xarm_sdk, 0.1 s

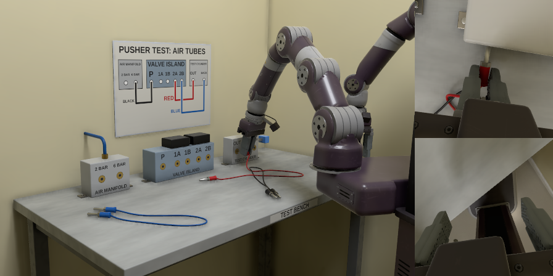R 287 1 94, 0 0 -100, 0 -100 0, 94. L 556 266 57, 23 13 -96, 49 -87 0, 14. Base. Camera -932 766 393, 96 -23 -18, -23 -97 1
right.set_servo_cartesian([286.8, 1.1, 93.9, 179.9, 0.1, 0.0])
right.set_gripper_position(850)
left.set_servo_cartesian([556.0, 266.3, 57.0, 179.8, -15.3, 29.3])
left.set_gripper_position(122)
base.move(0.0, 0.0, 0.0)

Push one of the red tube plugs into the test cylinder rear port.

left.set_servo_cartesian([562.8, 270.5, 58.0, 179.9, -15.3, 29.4])
left.set_gripper_position(0)
base.move(0.1, -0.1, 0.0)
